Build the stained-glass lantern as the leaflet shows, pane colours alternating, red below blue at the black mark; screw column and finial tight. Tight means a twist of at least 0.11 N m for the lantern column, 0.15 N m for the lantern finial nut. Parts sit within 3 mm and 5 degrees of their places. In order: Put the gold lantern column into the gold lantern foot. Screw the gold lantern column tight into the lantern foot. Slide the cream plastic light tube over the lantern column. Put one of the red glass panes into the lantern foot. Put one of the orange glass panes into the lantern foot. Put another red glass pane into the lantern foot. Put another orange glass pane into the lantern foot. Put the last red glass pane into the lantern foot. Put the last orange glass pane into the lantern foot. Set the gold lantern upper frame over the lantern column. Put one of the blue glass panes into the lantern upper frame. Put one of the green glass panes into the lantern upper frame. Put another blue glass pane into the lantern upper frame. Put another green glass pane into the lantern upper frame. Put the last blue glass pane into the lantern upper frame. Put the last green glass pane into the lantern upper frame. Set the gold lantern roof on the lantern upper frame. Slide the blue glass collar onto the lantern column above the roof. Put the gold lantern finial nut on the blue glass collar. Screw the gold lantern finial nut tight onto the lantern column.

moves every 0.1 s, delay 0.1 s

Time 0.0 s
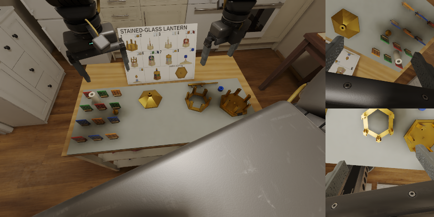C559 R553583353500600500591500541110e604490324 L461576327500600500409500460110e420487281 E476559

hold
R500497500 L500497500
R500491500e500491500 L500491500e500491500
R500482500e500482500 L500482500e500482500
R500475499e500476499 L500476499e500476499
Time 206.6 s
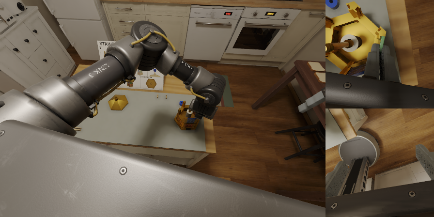C559 R617583295500600500597500474110e638489240 L552655335520592535587500450004e491561336 E515559

L500510500
hold
L499505500500499500515
L500505500500499500511
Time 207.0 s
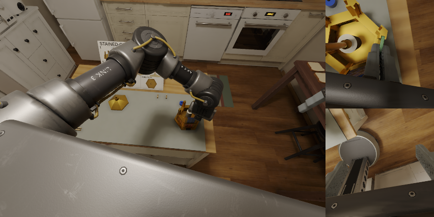C559 R617583295500600500597500474110e638490241 L553657335521591536587500450004e492562336 E515559

hold
L500500501500500500500
hold
hold
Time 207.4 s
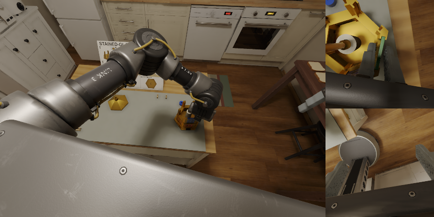C559 R617583295500600500597500474110e638490240 L552658335520591536587500451015e492563335 E515559

hold
hold
L500491500
L499482500
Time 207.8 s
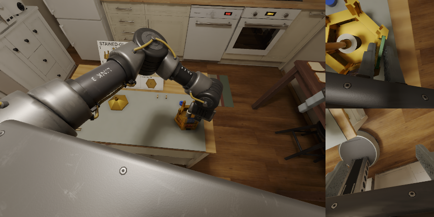C559 R617583295500600500597500474110e638489240 L552657335520591536587500451015e491562335 E515559

L494481499500499500500
L487487498500498500500
L473492500500495500500
L459495504500491500507
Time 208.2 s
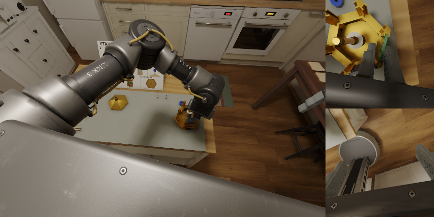C559 R617583295500600500597500474110e638490241 L547650335519591536589500454015e488558338 E515559

L448498505500489500500e475492513
L443500506499487501500e477482513
L441500506499485501500e477483512
L440501505500484501500e479485510
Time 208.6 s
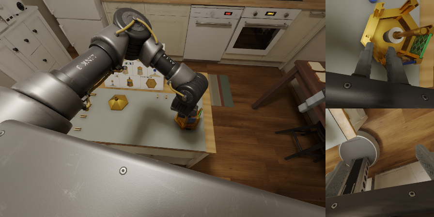C559 R617583295500600500597500474110e638489240 L525650337513591539595499470022e478553344 E515559

L440502504500483501500e481486508
L441502504500483500500e478490509
L439503504500482500500e473497509
L439503503500481501500
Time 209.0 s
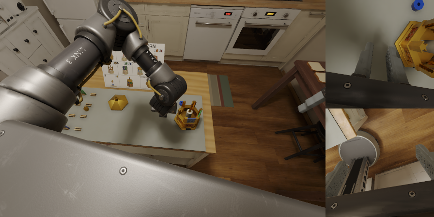C559 R617583295500600500597500474110e638489240 L497651339502591541600499498022e468549347 E515559

L439503503500481501500
L441503502500481501500
L441503501500480500500
L440503500500480500500e463500504
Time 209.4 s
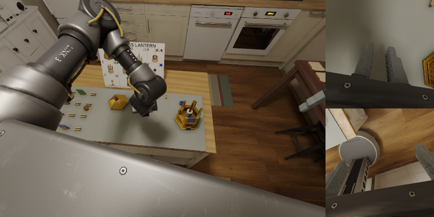C559 R617583295500600500597500474110e638489240 L475651340492591540598499522022e454550350 E515559

L440504499500480501500
L440504498499479501500
L441505498499479500500
L441504498500479500500
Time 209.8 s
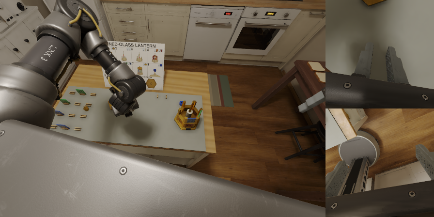C559 R617583295500600500597500474110e638489240 L447654339479592534585499553022e434551351 E515559

L441504497500480501500
L441504496500480501500
L441505495500480500500
L442505494500481500500
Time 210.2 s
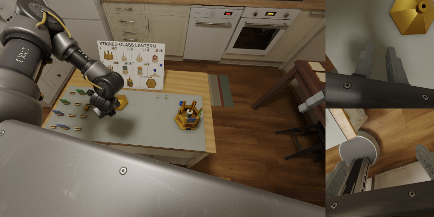C559 R617583295500600500597500474110e638489240 L423656338470591527566500575022e409551346 E515559

L442505494500482500500e430506466
L443506494500482500500e431508460
L441506493500482500500e434508453
L442506492500482500500e442509449
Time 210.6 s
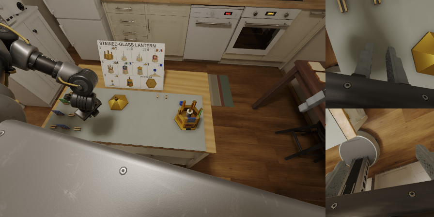C559 R617583295500600500597500474110e638489240 L402658336465592519548500588022e382554330 E515559

L443507491500483500500e449510447
L443507491500484500500e456506448
L443508490501485500500e464506449
L443508490501486501500
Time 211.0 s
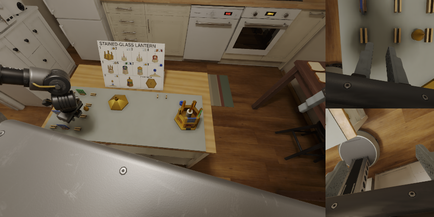C559 R617583295500600500597500474110e638489240 L378661332461592510526500597022e362557309 E515559

L448509489500488501500
L455510490500490500500
L469510493501493500500
L481509496501496500500
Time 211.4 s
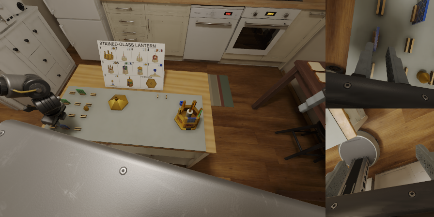C559 R617583295500600500597500474110e638489240 L360665328460591505511500599022e356557297 E515559

L492505498500498500500
hold
hold
hold
hold
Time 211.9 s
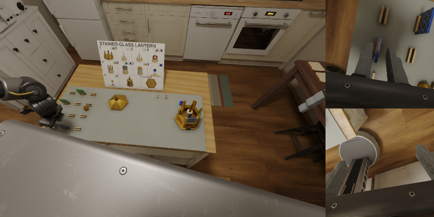C559 R617583295500600500597500474110e638489240 L358666328460591504509500600022e355557296 E515559

L501509500
L501517500
L501521500
L500520500
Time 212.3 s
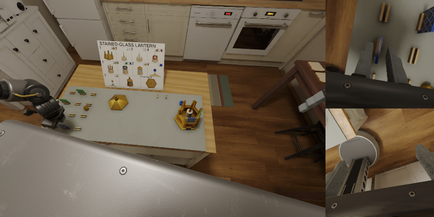C559 R617583295500600500597500474110e638489240 L358672328460591504509500600022e357559300 E515559

L501515500
L500508499
L500503499
hold
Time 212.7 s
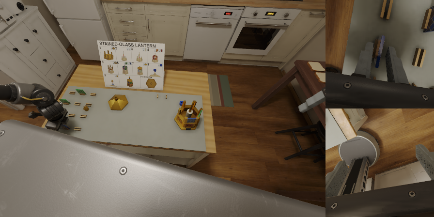C559 R617583295500600500597500474110e638489240 L358676328460591504509500600022e359561302 E515559

hold
L500500500500500500478
hold
hold
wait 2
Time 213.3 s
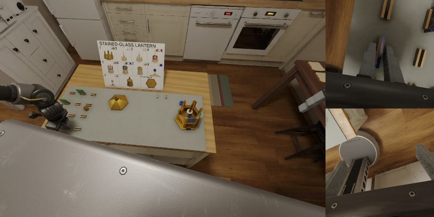C559 R617583295500600500597500474110e638489240 L358677328460591504509500600004e359561302 E515559

hold
hold
hold
L501489500
L502479501500502500500
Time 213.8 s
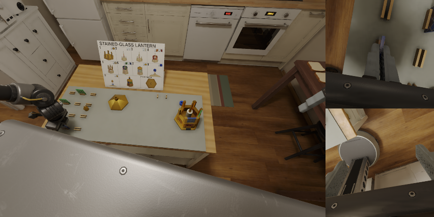C559 R617583295500600500597500474110e638489240 L358676327460591504509500600004e358561301 E515559

L511469503500508500500
L522466505500515500500
L536467508500521500500
L547471511500525501500
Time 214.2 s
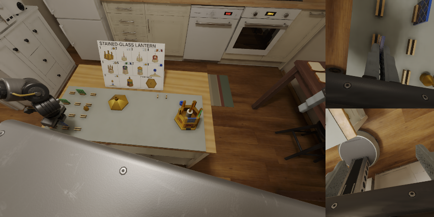C559 R617583295500600500597500474110e638489241 L367662330462592512528500596004e355556296 E515559

L554476512500528501500
L557480513500530500500
L558483513500532500500
L558485512500534500500
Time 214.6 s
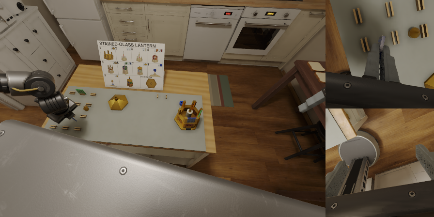C559 R617583295500600500597500474110e638489240 L386654334468591525560500580004e360557305 E515559

L559487511500535500500
L558488511500535500500
L558489511500535500500e519500526
L557490510500536500500e517499522
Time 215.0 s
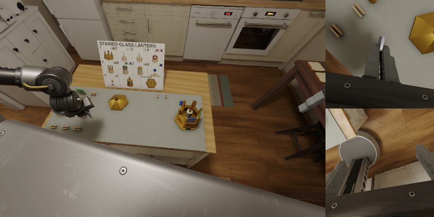C559 R617583295500600500597500474110e638489240 L410649339483591537591500541004e368558316 E515559

L557491509500536499500e515498517
L555492508499536499500e512501512
L555492507500536499500e511501512
L554492506500536499500e513502511
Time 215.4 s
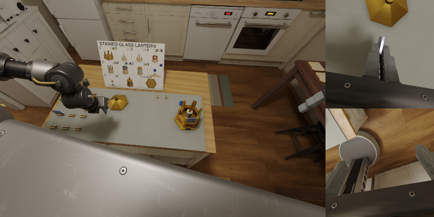C559 R617583295500600500597500474110e638489240 L433645342503591540600500490004e375558324 E515559

L555492507500536499500
L554493507500536500500
L554494506500536500500
L554495505499536499500
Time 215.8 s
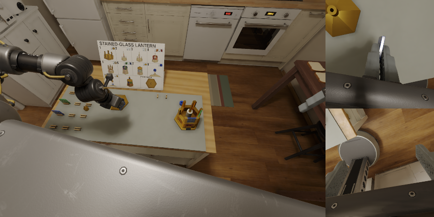C559 R617583295500600500597500474110e638489240 L456642345523591534582501443004e383559330 E515559

L553495504499536499500
L553494504500536499500
L553494504500536499500e536496522
L553495504500535500500
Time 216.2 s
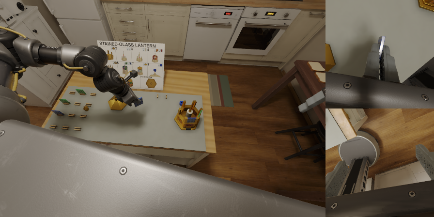C559 R617583295500600500597500474110e638489240 L478640346537591517543500410004e395559339 E515559

L554496504500536500500
L555496503500536500500
L556496503500536500500
L556496503500535500500
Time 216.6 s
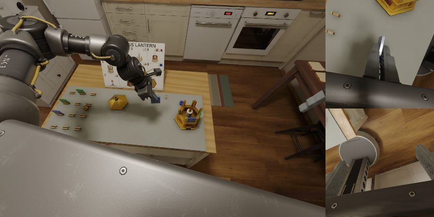C559 R617583295500600500597500474110e638489240 L501638348540592496492500400004e417557348 E515559

L556497503500534499500
L556498502500533499500
L556499502501531500500
L556500502501530500500
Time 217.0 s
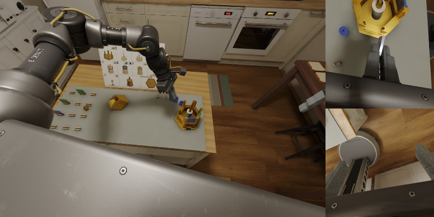C559 R617583295500600500597500474110e638489240 L524637349534591477446499416004e447554351 E515559

L556502501501527500500
L553504499501524500500
L543505496501519500500
L531508494501514500500
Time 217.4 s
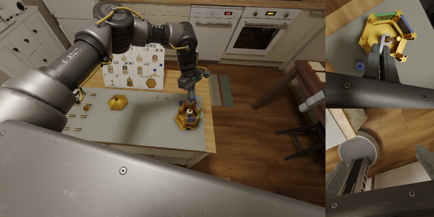C559 R617583295500600500597500474110e637489240 L546638348523591467419499442004e480552343 E515559

L516511495
L505511498500502499500
L499507501500500499500
hold
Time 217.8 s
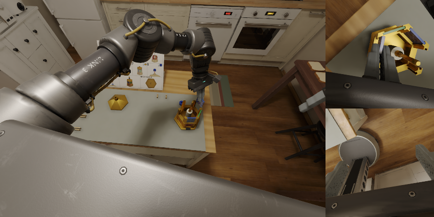C559 R617583295500600500597500474110e638489240 L552643347520591465414500450004e488555339 E515559

hold
hold
hold
L499501500
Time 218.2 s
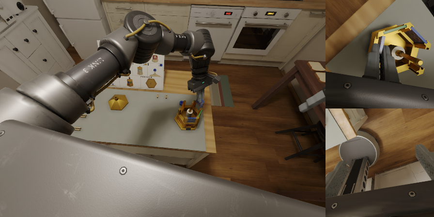C559 R617583295500600500597500474110e638489240 L552643347520591465414500450004e487555339 E515559

L499502500
L499504500
L500505500
L500506500
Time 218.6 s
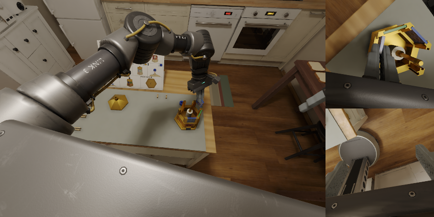C559 R617583295500600500597500474110e638489240 L552644347520591465414500450004e488556339 E515559

L500505500
L500503500
hold
hold
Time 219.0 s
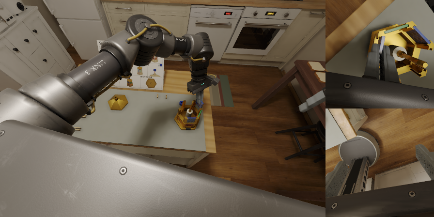C559 R617583295500600500597500474110e638489240 L552646347520591465414500450004e488557338 E515559

hold
hold
L500509500
L500519500
L500524499
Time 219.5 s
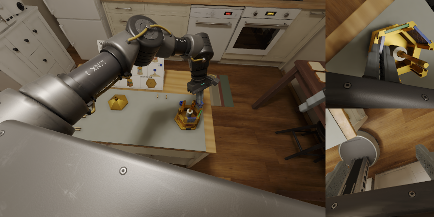C559 R617583295500600500597500474110e638489240 L552648347520591465414500450004e489559337 E515559

L500523500
L500517500
L500510500
L499504500
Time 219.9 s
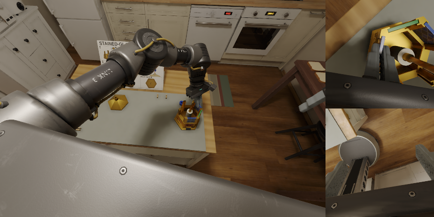C559 R617583295500600500597500474110e638489240 L552656347520591465414500450004e491564335 E515559

L499502500500500500515
L500500500500500500511
L500500500
hold
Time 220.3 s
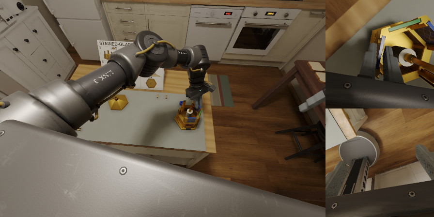C559 R617583295500600500597500474110e638489240 L552657347520591465414500450019e492565335 E515559

hold
hold
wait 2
L500490500
L498480501500499500500
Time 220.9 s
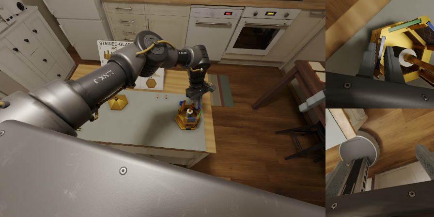C559 R617583295500600500597500474110e638489240 L552657347520591465414500450015e491564336 E515559

L491471503500494500500
L481469504500488500500
L467472509500481500500
L455479512499476500507
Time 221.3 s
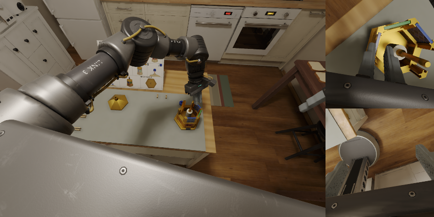C559 R617583295500600500597500474110e637489240 L547646348524592468420500440015e474556345 E515559

L448486514499473500500
L446491514500472500500
L447495514500470500500
L447497514499468500500
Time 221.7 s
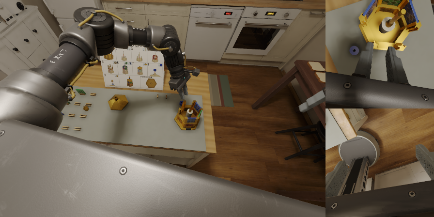C559 R617583295500600500597500474110e638489240 L526640354535592480449500414022e442557351 E515559

L447499514499467500500
L447500515500466500500
L447502515500465500500
L448502515500466500500
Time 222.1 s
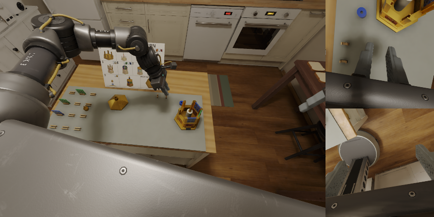C559 R617583295500600500597500474110e638489240 L504640360540592498496500400022e416560347 E515559

L449502515500466500500
L450503514500465500500e459500483
L450504514500465500500e464499483
L449505514500465500500e468500483
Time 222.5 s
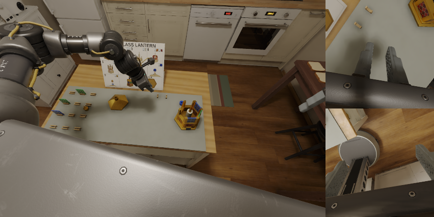C559 R617583295500600500597500474110e638489240 L483641367537591518544500410022e399561340 E515559

L449505513500465500500e472500484
L450505513500466500500
L451504513500466500500
L451505512500465500500
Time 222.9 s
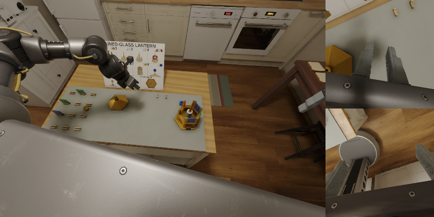C559 R617583295500600500597500474110e638489240 L462643372524591533582499442022e388561334 E515559

L450506511500465501500
L449507511500466501500
L449507511500465501500
L447507511500465500500
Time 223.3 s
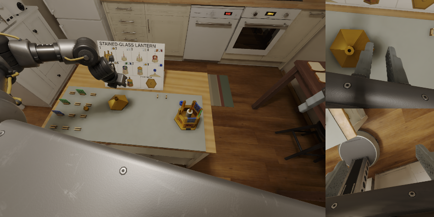C559 R617583295500600500597500474110e638489240 L441646377505591540599500488022e382562330 E515559

L448507511500466500500
L446508510500465500500e497498497
L446509509500465501500
L445510510500465501500
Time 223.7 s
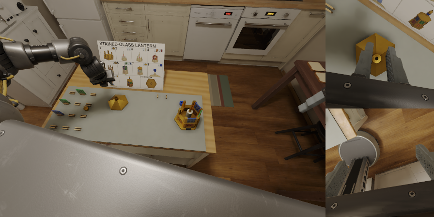C559 R617583295500600500597500474110e638489240 L419649382485592538593499538022e380561328 E515559

L445511509500465501500
L444511509500466500500
L445512509500468500500
L444513509500469500500
